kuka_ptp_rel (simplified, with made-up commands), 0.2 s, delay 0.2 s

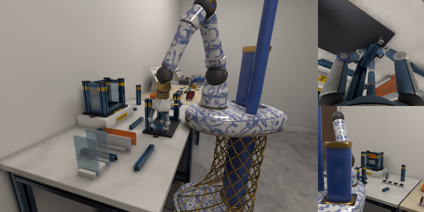R joints -36 24 -19 133 3 23 -43, 388 86 41, 6 -9 -99, 52 85 -5, 28, tips 0 -20 147, 21 11 147, -19 12 147. Torso joints 594. Base. Camera 547 797 355, -20 -94 -28, -98 21 1

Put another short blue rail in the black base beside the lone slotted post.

PTP_REL {A1 0.28, A2 0.60, A3 0.30, A4 0.01, A5 0.23, A6 -0.60, A7 -0.15}
GRIP(13.2)
